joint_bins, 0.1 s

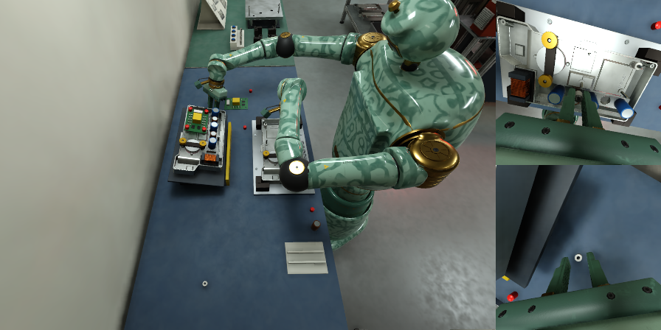R joints 89 29 -90 48 -105 77 -50, 679 -262 47, 22 22 -95, 70 -71 -1, 30. L joints 89 6 -83 105 125 -123 -39, 370 -41 120, 0 1 -100, 1 -100 -1, 13. Torso joints 308. Base. Camera 504 557 819, 1 -55 -84, -100 0 -1

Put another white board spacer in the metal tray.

128 128 128 128 128 128 128 69 127 127 128 126 126 128 127 1 128 128 128 128
